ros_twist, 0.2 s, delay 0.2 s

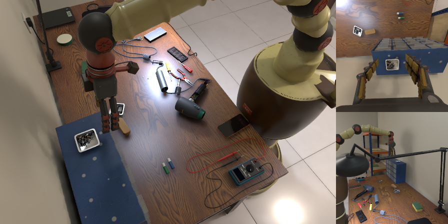R 828 -9 411, 16 0 -99, 0 100 0, 86. Camera 847 437 1020, -26 -50 -82, -90 44 1

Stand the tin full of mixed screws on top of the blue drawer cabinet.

twist: {linear: {x: 0.000, y: 0.000, z: 0.000}, angular: {x: 0.00, y: 0.00, z: 0.00}}
gripper: {position: 0.086}
